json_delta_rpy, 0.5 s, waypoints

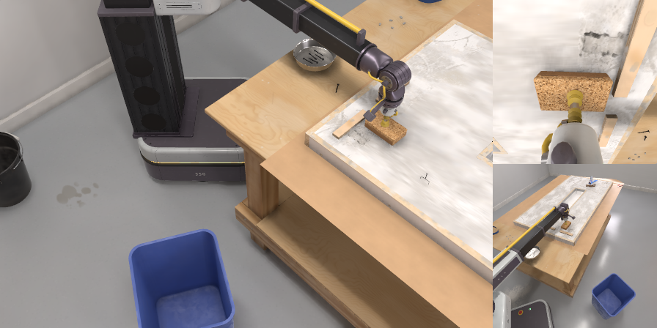R 679 -655 891, 0 0 -100, -86 51 0, 0. Camera 378 -1790 2151, -6 61 -79, 100 4 -5

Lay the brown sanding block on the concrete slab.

{"arm": {"position": {"x": 0.3, "y": 0.2, "z": -8.9}}}
